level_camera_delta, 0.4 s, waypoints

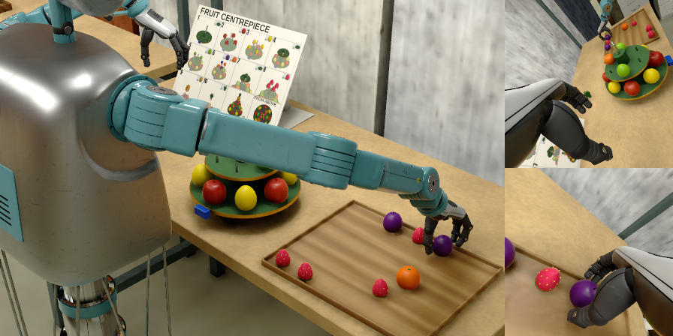R 397 1006 1372, 0 100 0, 88 0 48, 58, tips 15 10 125, 21 83 125, 4 83 125. L -236 755 1811, 1 100 0, -98 1 20, 70, tips 15 -4 125, 21 -89 125, 4 -90 126. Base. Camera 1897, -1 51 86, 100 2 0

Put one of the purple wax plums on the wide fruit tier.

R500500500501499500485t500507500i500491500m500491500 L500500500500500500499t500500500i500500500m500500500 B500501500
